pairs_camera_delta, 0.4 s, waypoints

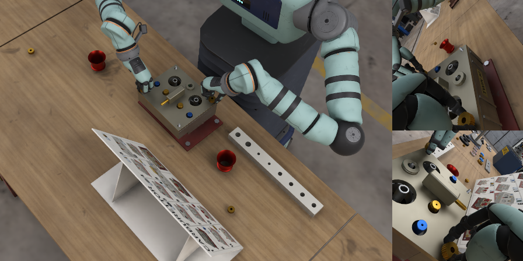R -151 -122 1477, -6 51 86, 57 72 -38, 2, tips 4 28 105, 21 48 105, 5 38 58. L 43 -93 1471, -6 51 86, 92 37 -15, 8, tips 13 -23 105, 13 -50 106, 5 -38 52. Base. Camera 2143, 6 -50 -86

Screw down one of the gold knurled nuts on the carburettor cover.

R: position x=+0 y=+0 z=+0 grip=-1 thumb thumb_x=-3 thumb_y=-2 thumb_z=-1 index index_x=+3 index_y=+2 index_z=+0 middle middle_x=+0 middle_y=+0 middle_z=-1 | L: position x=-1 y=+0 z=+0 grip=-8 thumb thumb_x=+2 thumb_y=-11 thumb_z=-3 index index_x=+1 index_y=+9 index_z=-3 middle middle_x=+0 middle_y=+0 middle_z=+0 | base forward=+0 left=+0 turn_left=+0.0
